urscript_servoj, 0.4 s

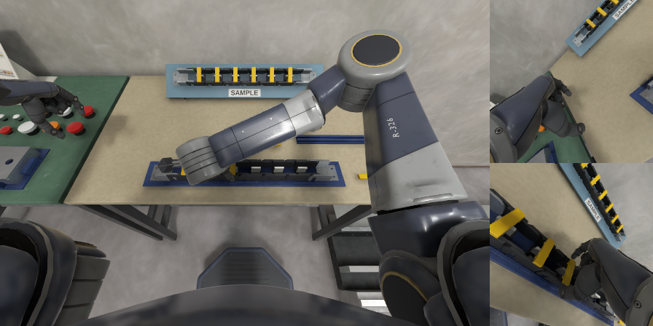R joints -7 99 -106 102 64 -97 106, 385 41 899, 0 -25 -97, 100 0 0, 43, tips 14 7 124, 15 87 125, 7 43 73, -10 41 63, -22 40 57. L joints 86 76 -54 97 82 -90 -6, 432 438 1032, 0 0 -100, -99 17 0, 43, tips 16 -7 124, 14 -87 125, 6 -44 74, -10 -40 66, -21 -39 59. Torso joints 524. Base. Head 0 58. Camera 102 2 1370, 53 0 -85, 0 -100 0
servoj([-0.1292, 1.7244, -1.8470, 1.7864, 1.1244, -1.6958, 1.8494]) # right
rq_move(140) # right
set_thumb([0.014, 0.007, 0.124]) # right
set_index([0.015, 0.087, 0.125]) # right
set_middle([0.007, 0.043, 0.073]) # right
set_ring([-0.010, 0.041, 0.063]) # right
set_little([-0.022, 0.040, 0.057]) # right
servoj([1.5011, 1.3192, -0.9399, 1.6953, 1.4246, -1.5700, -0.1088]) # left
rq_move(140) # left
set_thumb([0.016, -0.007, 0.124]) # left
set_index([0.014, -0.087, 0.125]) # left
set_middle([0.006, -0.044, 0.074]) # left
set_ring([-0.010, -0.040, 0.066]) # left
set_little([-0.021, -0.039, 0.059]) # left
set_torso([0.524])
set_base([0.000, 0.000, 0.0000])
set_head([0.0017, 1.0128])

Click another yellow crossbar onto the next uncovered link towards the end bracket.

servoj([-0.1242, 1.7388, -1.8248, 1.7857, 1.1452, -1.7152, 1.8434]) # right
set_thumb([0.014, 0.006, 0.124]) # right
set_middle([0.007, 0.043, 0.074]) # right
set_ring([-0.010, 0.041, 0.066]) # right
set_little([-0.021, 0.040, 0.059]) # right
set_index([0.015, -0.087, 0.125]) # left
set_ring([-0.010, -0.040, 0.065]) # left
set_base([0.000, 0.000, 0.0004])
set_head([-0.0009, 1.0101])
